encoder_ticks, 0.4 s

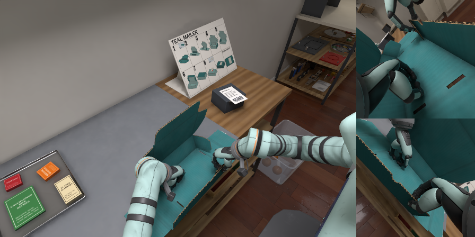R joints 40 30 -38 134 81 -146 114, 393 -96 906, -8 -1 -100, 99 11 -8, 4, tips 14 32 103, 17 49 103, 8 48 105. L joints 52 32 -42 92 97 -84 -8, 484 38 848, 0 1 -100, -11 99 1, 2, tips 15 -28 88, 15 -50 89, 5 -37 60. Torso joints 236. Base. Camera 170 332 1575, 52 -51 -68, -70 -72 0
2498,2385,1621,3567,2971,392,3345,4,14,32,103,17,49,103,8,48,105,2643,2415,1569,3091,3153,1093,1953,2,15,-28,88,15,-50,89,5,-37,60,236,0,0,2048

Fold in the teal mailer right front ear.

2514,2393,1616,3554,2990,400,3351,0,16,57,91,17,39,99,5,33,97,2641,2412,1566,3085,3149,1094,1947,5,15,-27,90,14,-52,91,5,-37,60,234,0,0,2048
